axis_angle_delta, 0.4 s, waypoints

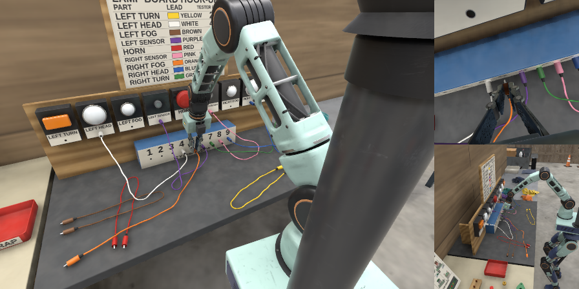R 630 101 62, 31 4 -95, 13 -99 0, 12. Base. Camera -158 268 558, 81 -28 -52, -33 -94 -1

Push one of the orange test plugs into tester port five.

position: 1.6 0.2 0.0; rotation: 0.16 -0.99 0.00 0.3; gripper: 0.0
base: 0.0 0.0 0.0
